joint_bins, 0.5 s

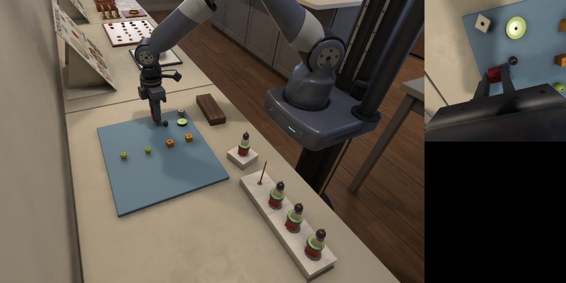R joints 23 57 74 0 50 -29, 544 -203 42, 0 0 -100, -10 100 1, 26. Torso joints 530. Base. Camera 714 554 590, -35 -66 -66, -90 43 5

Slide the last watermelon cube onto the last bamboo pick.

121 105 142 128 136 131 51 128 128 128 128
